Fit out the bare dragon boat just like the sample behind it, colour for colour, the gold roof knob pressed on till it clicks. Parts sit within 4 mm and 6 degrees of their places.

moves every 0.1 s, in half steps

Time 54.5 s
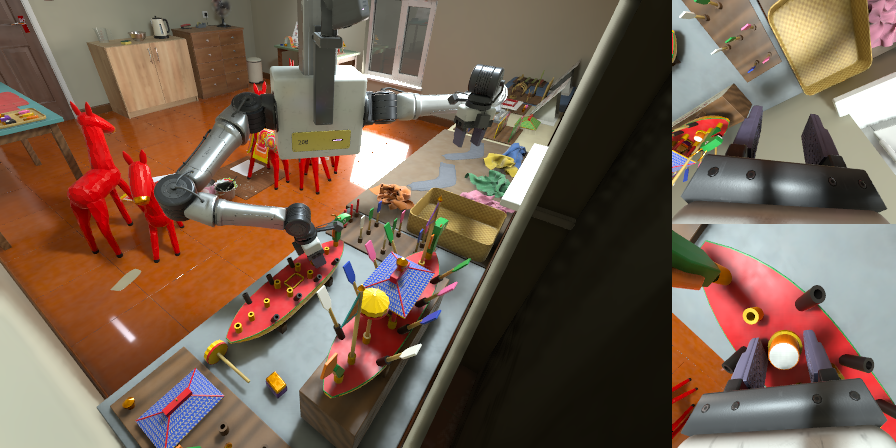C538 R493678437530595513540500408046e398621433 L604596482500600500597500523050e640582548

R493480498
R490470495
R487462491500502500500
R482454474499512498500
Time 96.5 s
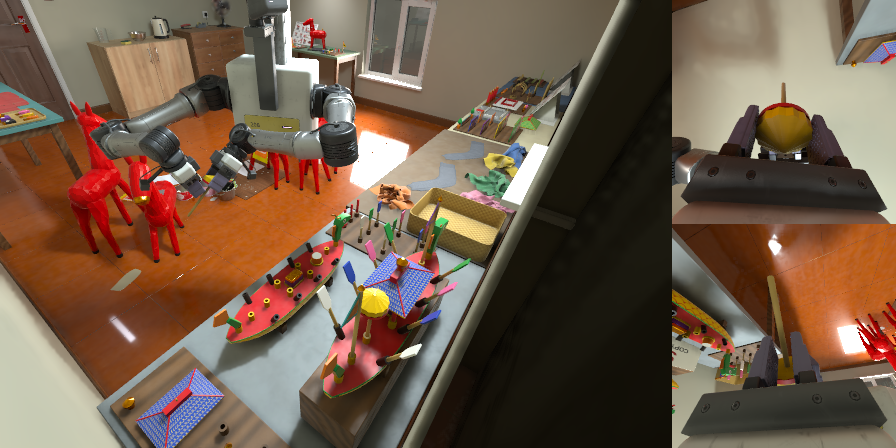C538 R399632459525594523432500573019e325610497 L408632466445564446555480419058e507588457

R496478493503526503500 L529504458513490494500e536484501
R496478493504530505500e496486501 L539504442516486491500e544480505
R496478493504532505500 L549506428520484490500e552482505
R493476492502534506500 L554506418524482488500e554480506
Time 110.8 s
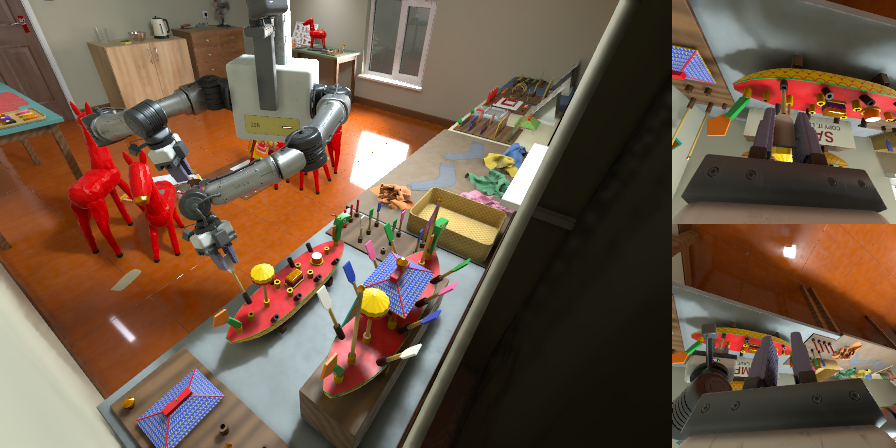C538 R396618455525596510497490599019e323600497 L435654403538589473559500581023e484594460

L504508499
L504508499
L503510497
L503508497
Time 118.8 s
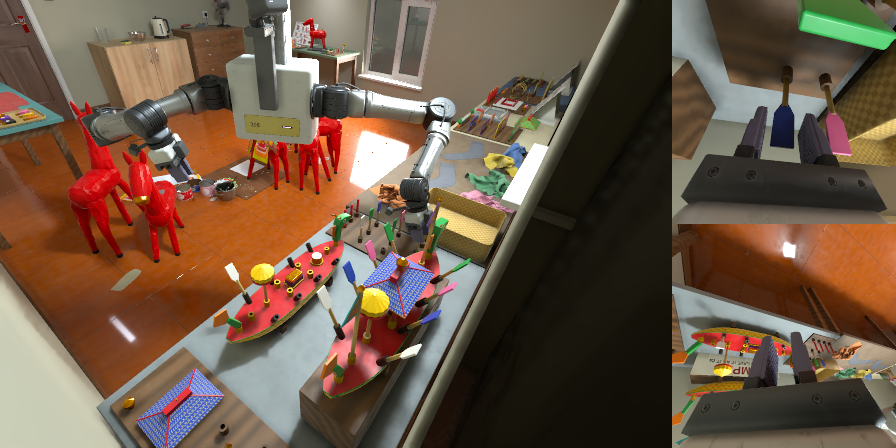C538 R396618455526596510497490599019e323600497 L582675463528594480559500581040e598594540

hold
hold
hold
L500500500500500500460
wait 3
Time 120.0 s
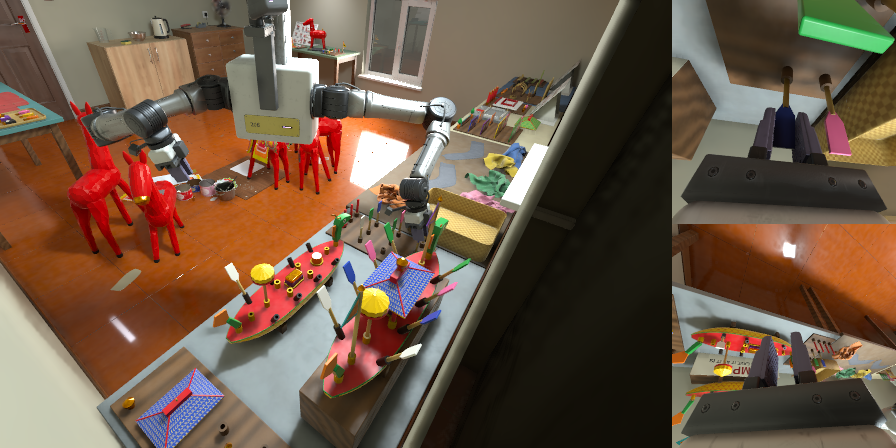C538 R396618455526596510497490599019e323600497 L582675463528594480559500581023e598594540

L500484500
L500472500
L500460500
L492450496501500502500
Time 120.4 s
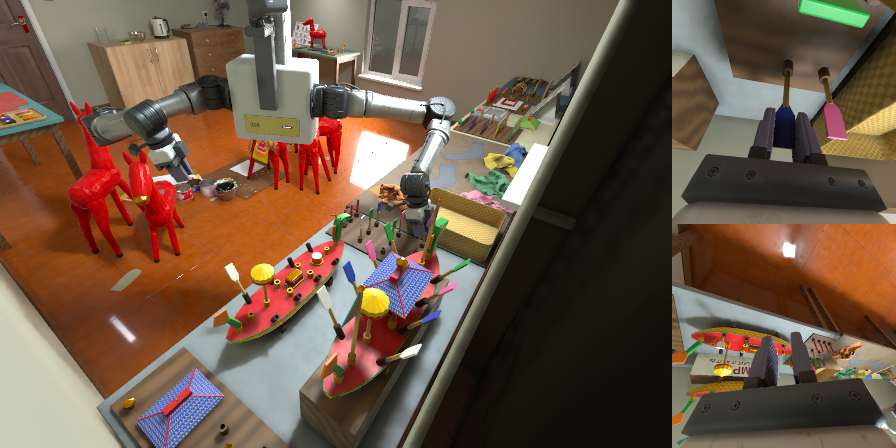C538 R396618455526596510497490599019e323600497 L582670463528594480559500581023e598594542

L477442488503500503500
L456446478504500507500
L431460465507500508500
L413474456507500510500
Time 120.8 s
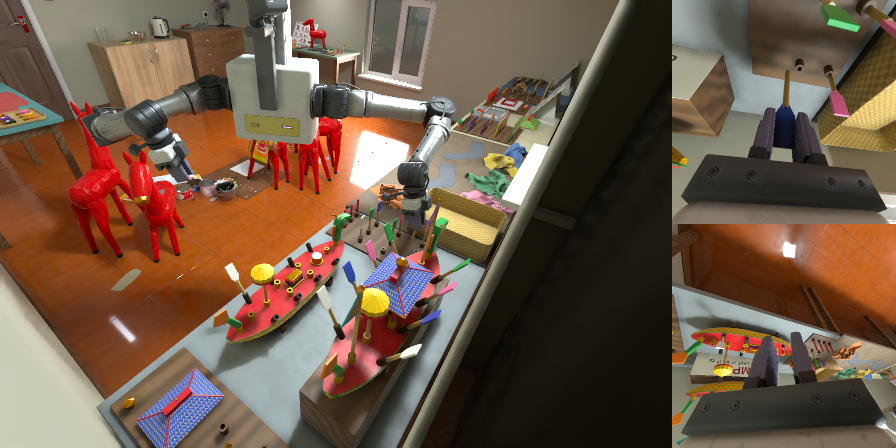C538 R396618455526596510497490599019e323600497 L573659459524596483559500581023e597593538

L406478452507500510500
L406478452507500510500
L407478451507500510500
L411480448507500510500
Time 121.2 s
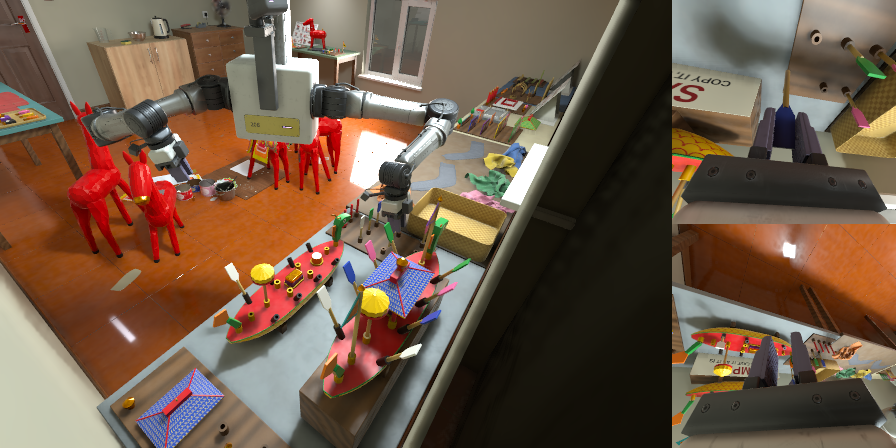C538 R396618455525596510497490599019e323600497 L556655450517598487559500581023e592589518

L413482441507500508500
L415486436507500508500
L420488431507500510500
L425490427507500510500
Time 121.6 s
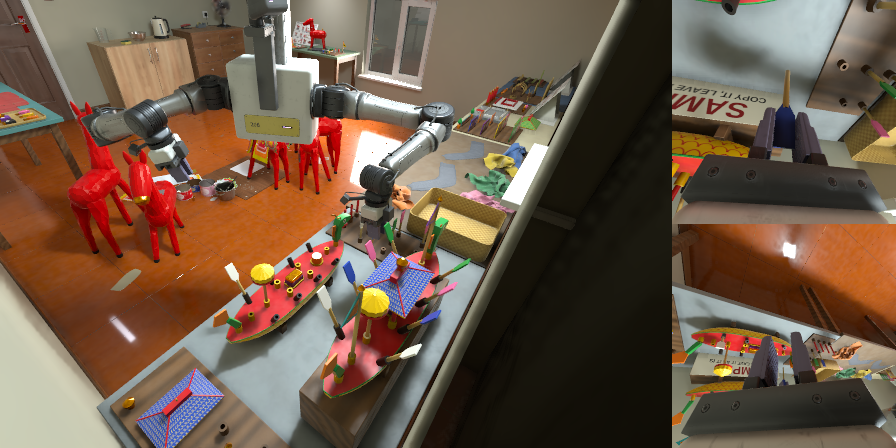C538 R396618455525596510497490599019e323600497 L535651435510599494559499581023e582586499

L428492424505500511500
L430494421505500511500e433490426
L431494419505500509500
L432492416507500508500
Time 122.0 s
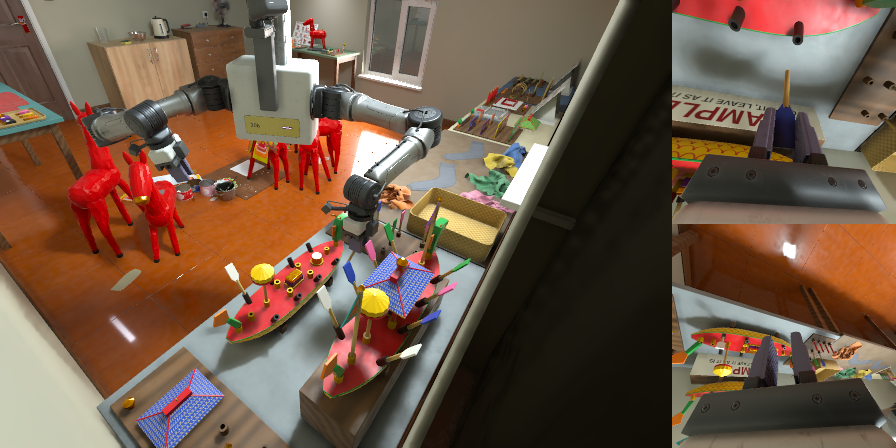C538 R396618455525596510497490599019e323601497 L520649418503600498559500581023e568585482

L433494418507500510500
L431494421505500511500
L431494421505502509500
L436494421505502509500
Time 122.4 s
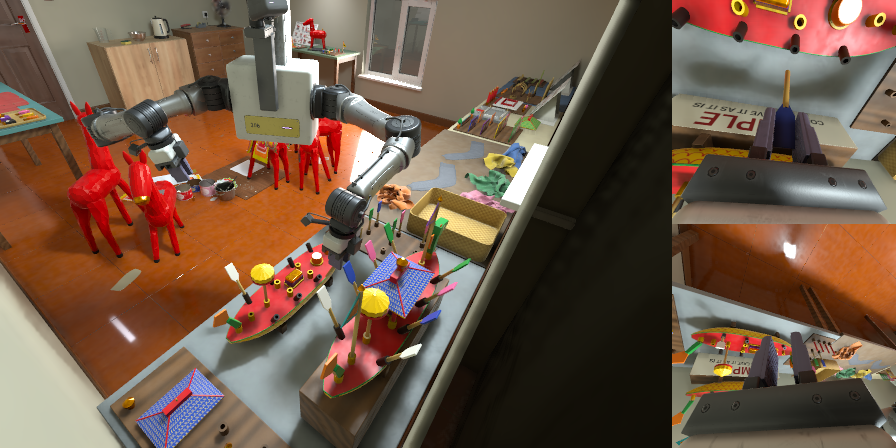C538 R396618455525596510497490599019e323600497 L506648401495600504559500581023e549588468

L440496427504500507500
L447504443504500507500
L458518467504500505500
L471528486503500503500e452514488
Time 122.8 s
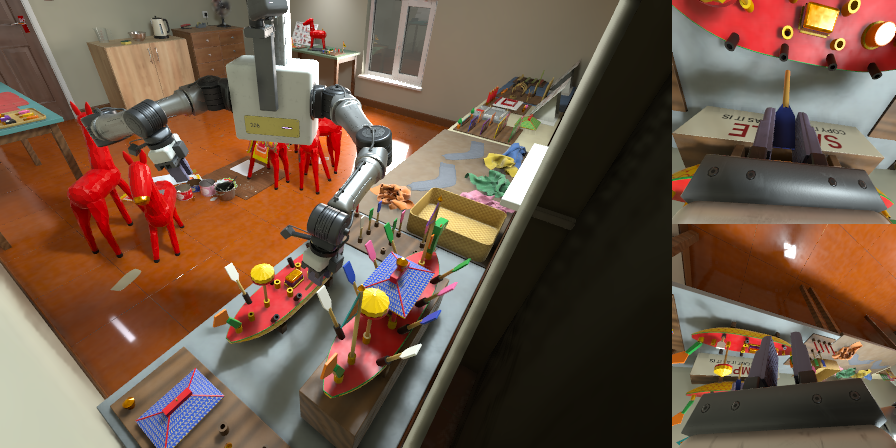C538 R396618455525596510497490599019e323600497 L495649389489599508559500580023e529592461

L483528499
L490520503
L497514505
L499506503
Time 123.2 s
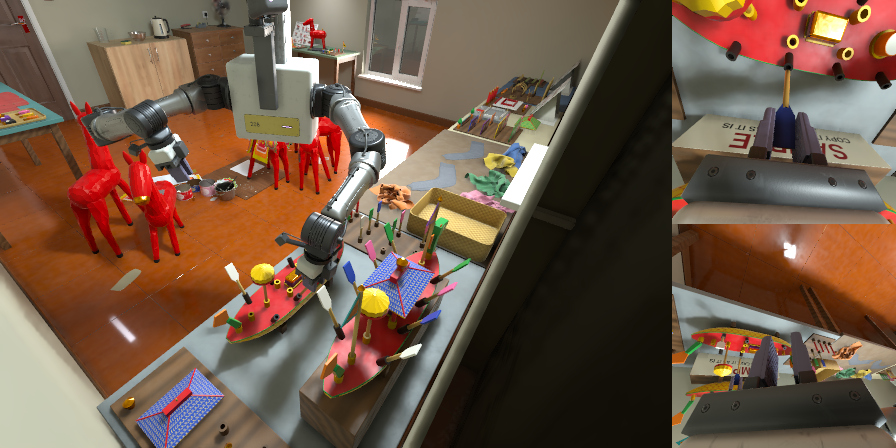C538 R396618455525596510497490599019e323600497 L492654389489599508559500580023e527594460

hold
hold
L500500500
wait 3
L499502503
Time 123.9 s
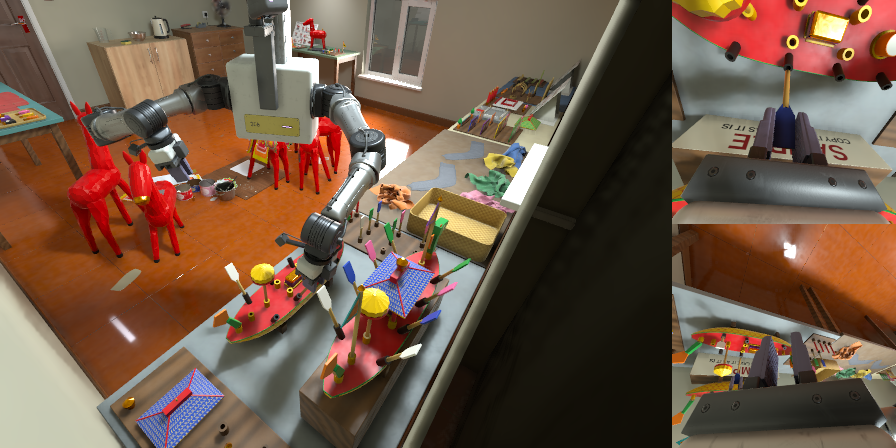C538 R396618455525596510497490599019e323600497 L492654389489599508559500580023e527594460

L499506504
L497508503
L497508503
L495508504
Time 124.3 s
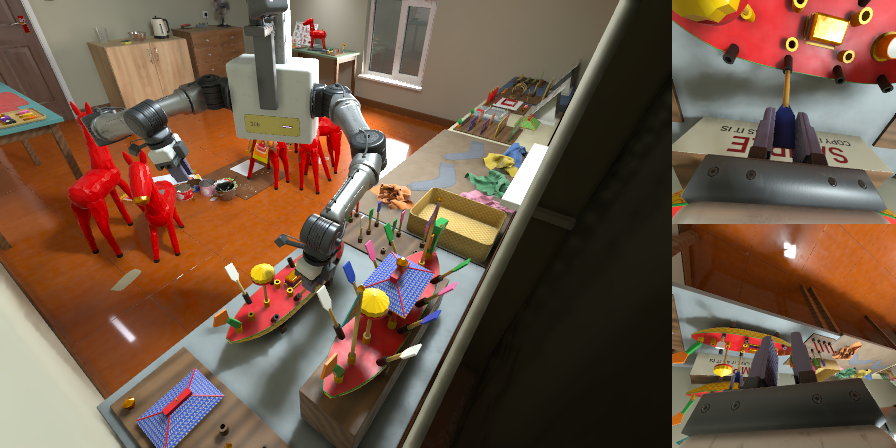C538 R396618455525596510497490599019e323600497 L491655390489599508559500580023e527595460

L497510503
L497510503
L497510503
L495510504
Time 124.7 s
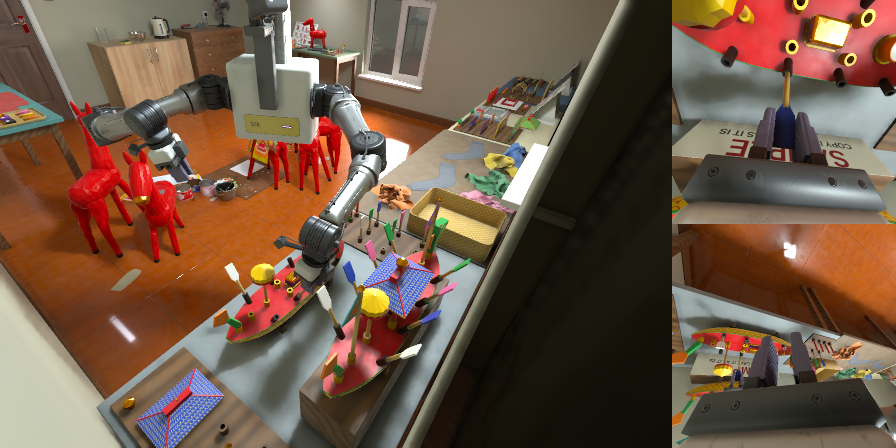C538 R396618455525596510497490599019e323600497 L490657390489599508559500580023e527596460

L497510503
L497508503501500502500
L499508503
L498510501503500501500
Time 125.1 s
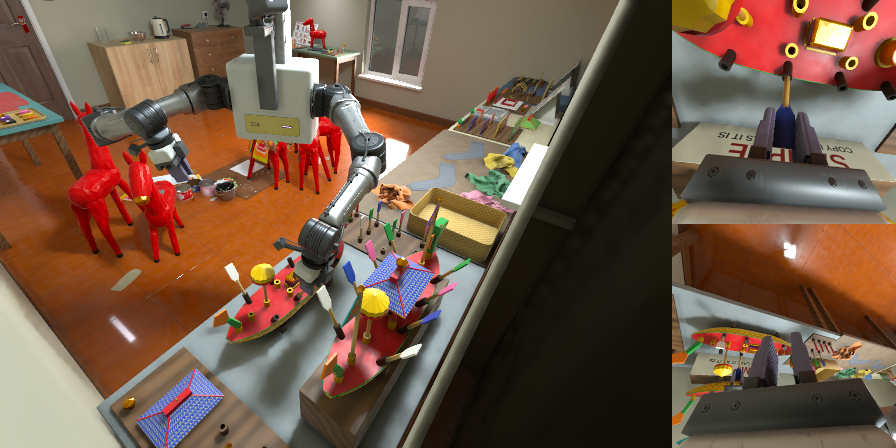C538 R396618455526596510497490599019e323600497 L490659391488599509559500580023e527597460

L498510501503500503500
L497510503503500503500
L499508503
hold
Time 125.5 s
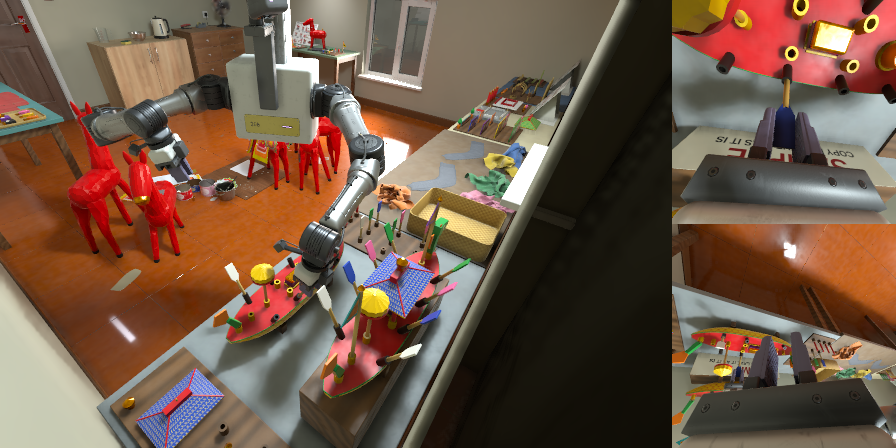C538 R396618455526596510497490599019e323600497 L489661391486599510559500581023e526599460

L500502500
hold
hold
L500502500500500500518
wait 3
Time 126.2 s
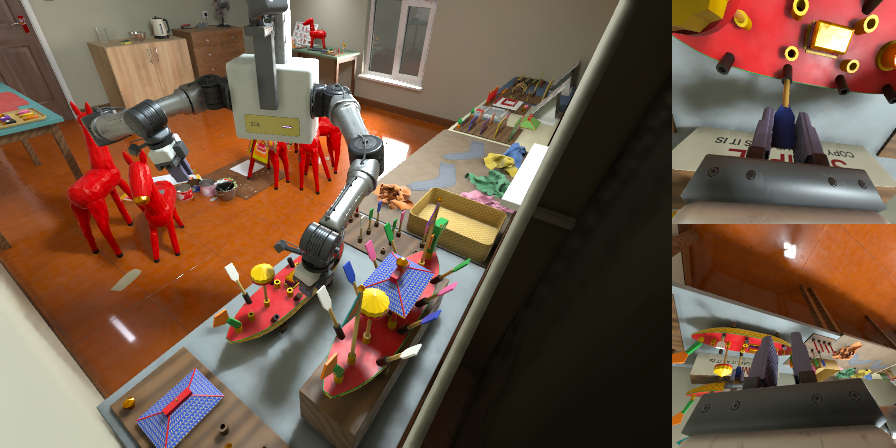C538 R396618455526596510497490599019e323600497 L489661391486598511559500580030e526599460

hold
hold
L500494500
L504482499
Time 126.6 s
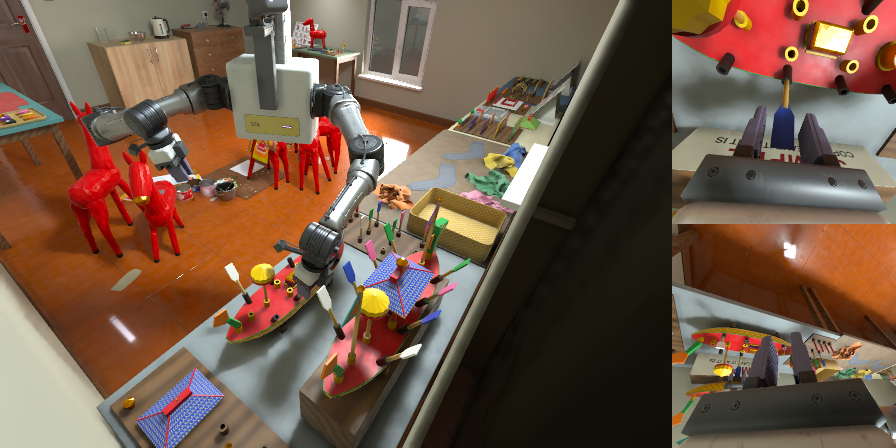C538 R396618455525596510497490599019e323600497 L489661391486598510559500580041e526599460

L505466496
L506452494
L513446500
L527450519497500497500
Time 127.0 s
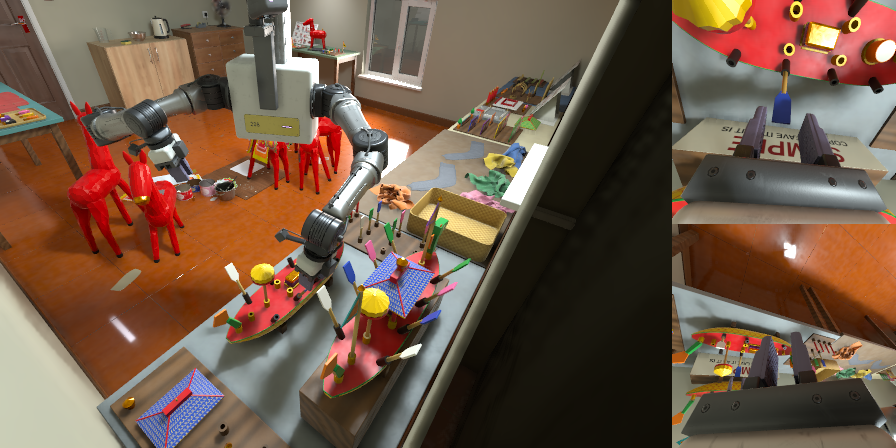C538 R396618455525596510497490599019e323600497 L491651391486599510559500580041e528594460

Re500502500 L542464541494500494500e583460525
L556488566493500492500e605464541
L563506583495500489500
L565514589495500489500
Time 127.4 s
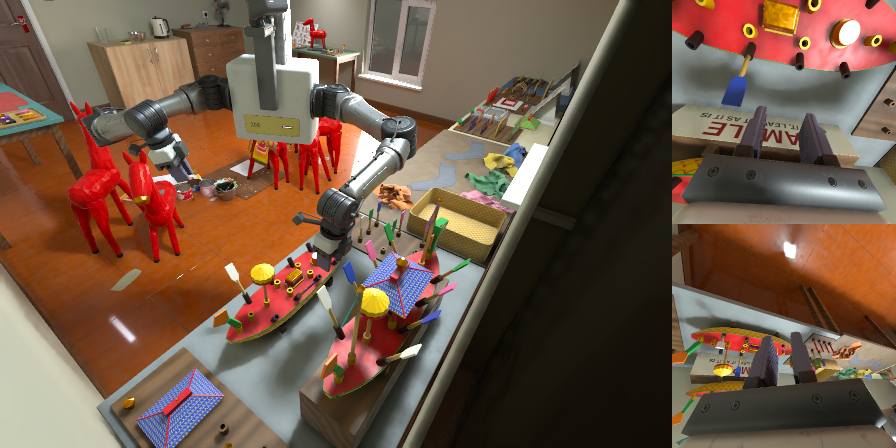C538 R396618455526596510497490599019e323600497 L503649405494600505559500580041e549588468

L565514589493500492500
L566516591493500492500
L566516591493500492500e581496565
L565516589495500489500e573494567
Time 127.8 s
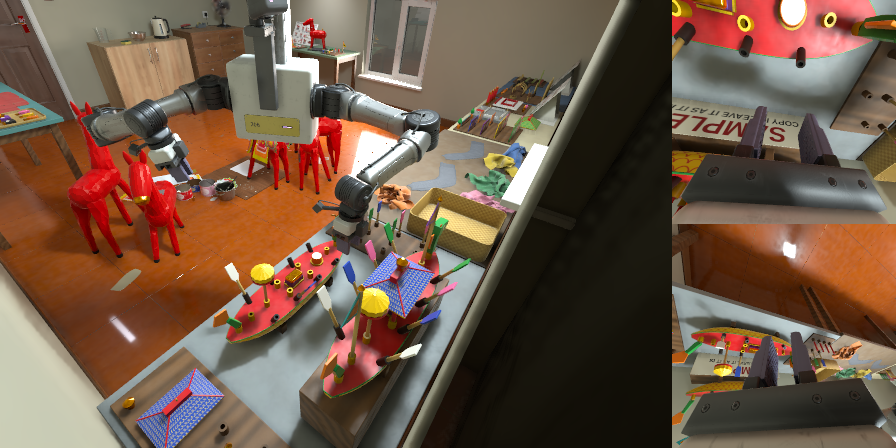C538 R396618455526596510497490599019e323600497 L517652424500600499559501580041e568586482

L565514589495500489500e571500572
L565514589495500491500e569502579
L567514588493500492500
L565516589493500490500
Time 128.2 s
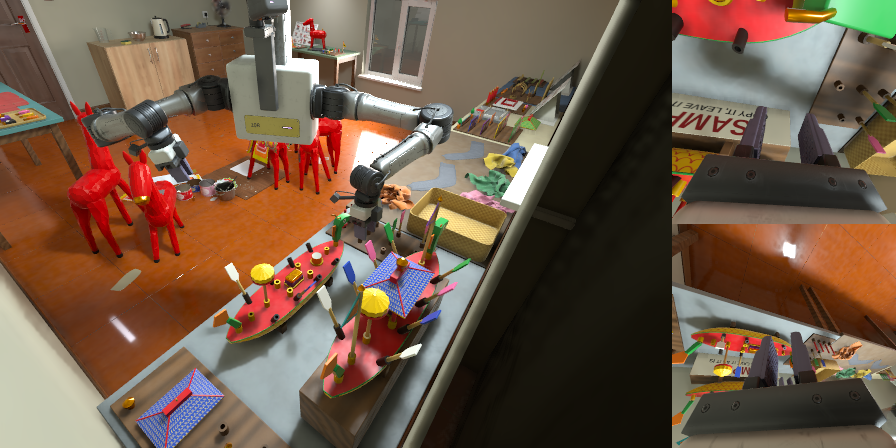C538 R396618455526596510497490599019e323601497 L531654443507600494560501580041e582587499

L565514589495498489500
L565514587495500489500
L565514587493500490500
L565514589493500490500
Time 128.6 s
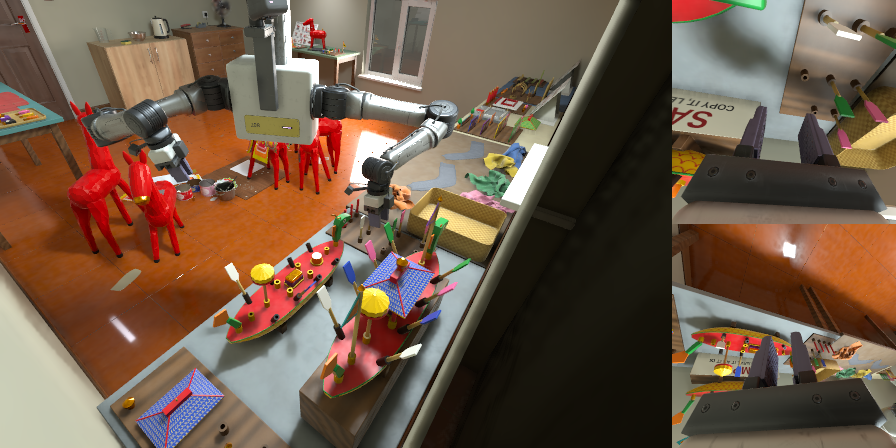C538 R396618455526596510497490599019e323600497 L544657462515598488559501580041e593591520

L565514589495500489500
L565514587495500491500
L565514587493500492500
L565514589493500490500e506514634
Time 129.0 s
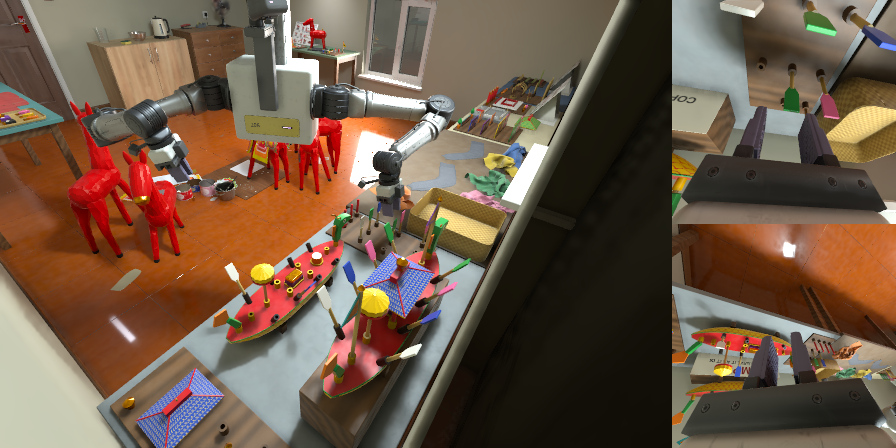C538 R396618455526596510497490599019e323600497 L558660481521596483560501580041e598594546

L563520581495498489500e498512622
L554532561495498491500
L543540537496500493500
L529544512
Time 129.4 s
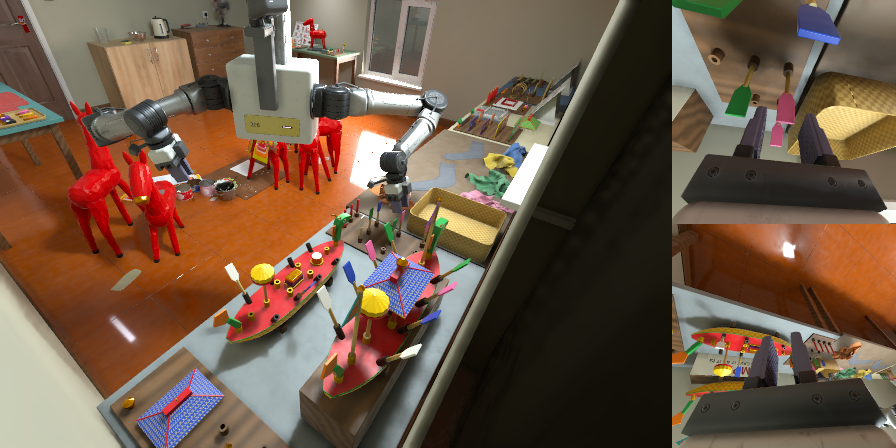C538 R396618455526596510497490599019e323600497 L568667493527594480559500581041e597595566

L518540497
L510532491
L506526494
L505520494
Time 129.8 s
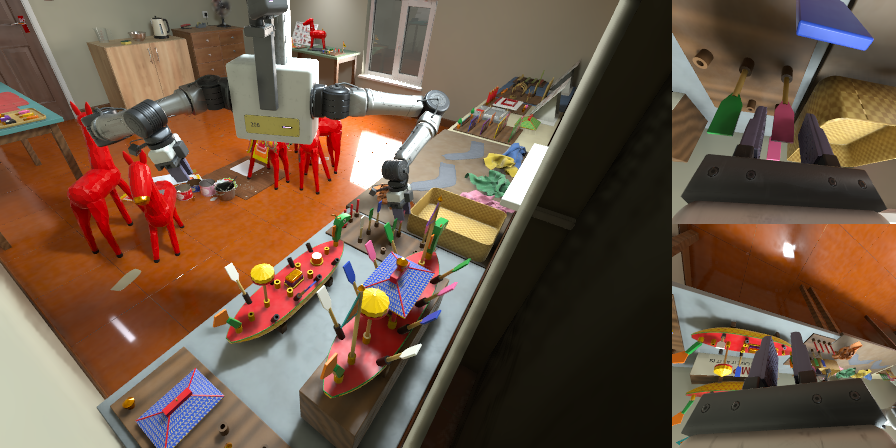C538 R396618455525596510497490599019e323600497 L570674491527594480559500581041e598595562

L503514497
hold
L502502499
hold
hold
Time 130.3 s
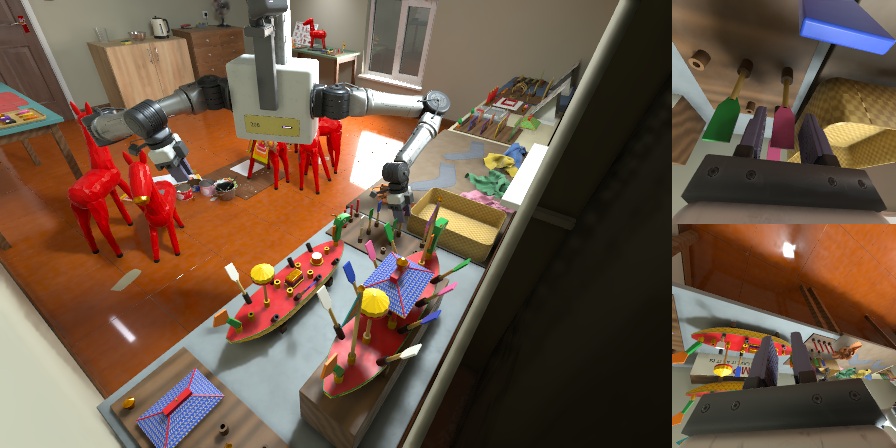C538 R396618455526596510497490599019e323600497 L571675491527594480559500581041e598595561

L500500500500500500460
hold
hold
hold
hold
